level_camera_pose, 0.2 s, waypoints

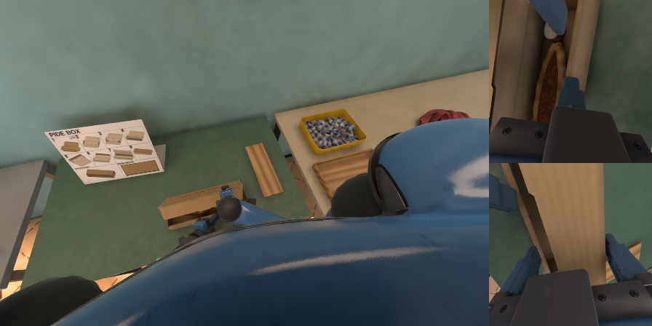R -73 713 206, -12 91 40, -24 -42 88, 94. L -135 771 135, 30 68 67, 20 64 -74, 0. Base. Camera 841, 0 88 48, 100 0 0
R482678302488591540476458588094 L466693284530568567520564426000 B500500500

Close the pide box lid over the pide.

R482679301489591539476459588093 L467690283530568567520564426000
